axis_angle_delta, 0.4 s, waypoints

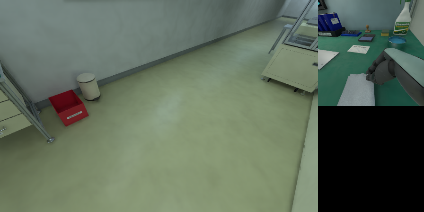R 530 -191 900, 33 53 -78, 82 -57 -4, 0, tips 13 37 125, 20 48 125, 5 49 126, -11 47 121, -28 48 110. Base. Camera -975 317 1430, 10 -73 -68, -98 -18 6

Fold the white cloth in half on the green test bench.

position: 4.0 -5.5 -0.7; rotation: -0.60 0.80 0.03 6.4; thumb: 0.3 1.4 -0.4; index: -0.1 -0.6 -0.3; middle: 0.0 -0.3 -0.1; ring: 0.0 0.0 0.0; little: 0.0 0.0 0.0
base: 0.0 0.0 0.0
